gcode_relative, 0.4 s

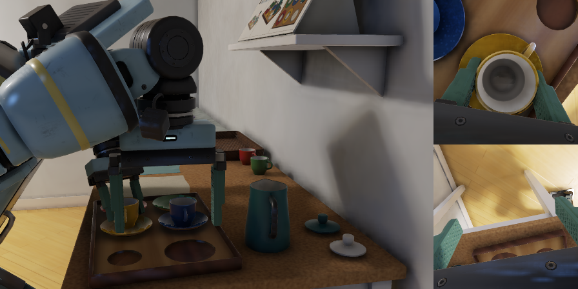R 392 -531 181, 0 0 -100, -100 0 0, 110. L 329 -158 57, 21 -42 -88, -89 -46 0, 58. Base. Camera 352 -1037 378, 19 96 -20, 98 -20 0

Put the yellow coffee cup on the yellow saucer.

T2 G91 G1 X0.3 Y0.6 Z-8.9 A0.0 B0.0 C0.0 S52.8
